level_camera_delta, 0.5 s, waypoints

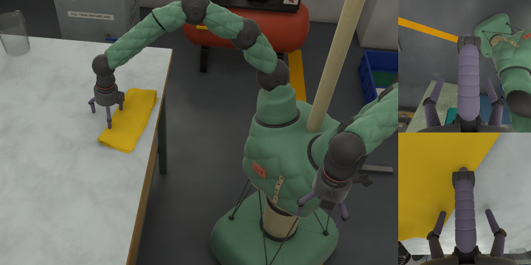R -288 1201 1174, -5 100 2, -73 -3 -68, 102. L 350 981 640, 0 100 0, -64 0 77, 102. Camera 2027, 3 73 68, 100 -4 0

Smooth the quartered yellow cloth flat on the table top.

R549504466500484500500 L500500500
